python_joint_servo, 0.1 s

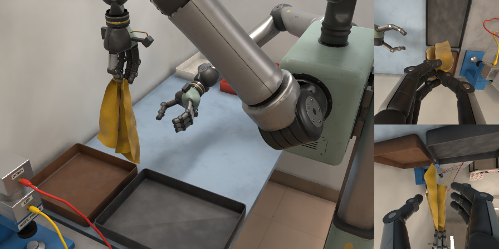R joints 83 51 -116 109 3 20 -23, 519 -7 205, 15 94 -31, -99 15 0, 57, tips 0 -38 145, 23 37 146, 0 37 146, -23 37 147. L joints 144 19 -131 89 -75 50 58, 549 172 442, 0 0 -100, -1 100 0, 0, tips 0 9 145, 23 1 145, 0 -8 147, -23 4 144. Torso joints 776. Base. Camera -63 920 933, 40 -72 -56, -88 -48 0
right.servo_j([1.449, 0.897, -2.019, 1.896, 0.060, 0.342, -0.397])
right.gripper.move(0.057)
right.move_thumb(0.000, -0.038, 0.145)
right.move_index(0.023, 0.037, 0.146)
right.move_middle(0.000, 0.037, 0.146)
right.move_ring(-0.023, 0.037, 0.147)
left.servo_j([2.515, 0.334, -2.287, 1.555, -1.302, 0.873, 1.021])
left.gripper.move(0.000)
left.move_thumb(0.000, 0.009, 0.145)
left.move_index(0.023, 0.001, 0.145)
left.move_middle(0.000, -0.008, 0.147)
left.move_ring(-0.023, 0.004, 0.144)
torso.move(0.776)
base.move(0.000, 0.000, 0.000)

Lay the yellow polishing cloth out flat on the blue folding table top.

right.servo_j([1.450, 0.897, -2.012, 1.896, 0.062, 0.344, -0.391])
right.gripper.move(0.050)
right.move_thumb(0.000, -0.034, 0.145)
right.move_index(0.023, 0.033, 0.146)
right.move_middle(0.000, 0.033, 0.146)
right.move_ring(-0.023, 0.033, 0.147)
left.servo_j([2.528, 0.341, -2.288, 1.581, -1.288, 0.875, 0.942])
left.move_thumb(0.000, -0.001, 0.140)
left.move_index(0.023, 0.002, 0.144)
left.move_middle(0.000, 0.001, 0.144)
left.move_ring(-0.023, 0.004, 0.143)
